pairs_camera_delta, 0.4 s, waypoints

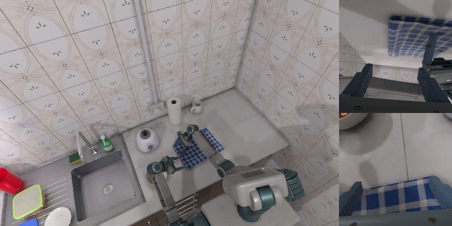R 65 282 1496, -50 79 36, -39 -58 72, 103. L 66 336 1322, 77 0 64, -49 -65 58, 70. Camera 2236, -8 -63 -77

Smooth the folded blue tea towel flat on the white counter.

R: position x=-6 y=-1 z=+1 rotation rx=+0.2 ry=-0.1 rz=+0.1 | L: position x=+0 y=+0 z=+0
